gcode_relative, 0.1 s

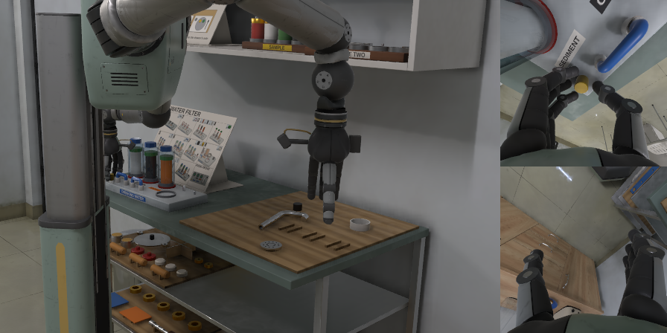R 468 -301 281, 0 0 -100, 0 100 0, 126, tips 0 -75 145, 23 74 147, 0 74 147, -23 74 147. L -233 721 52, -2 9 -100, -16 -98 -9, 32, tips 0 23 145, 23 -16 145, 0 -27 147, -23 -15 145. Base. Camera 372 -1407 614, -4 97 -23, 100 5 2

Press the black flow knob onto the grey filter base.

T2 G91 G1 X0.0 Y0.0 Z0.0 A0.0 B0.0 C0.0 S40.0
T2 M100 (middle) 0.0 1.8 -0.3
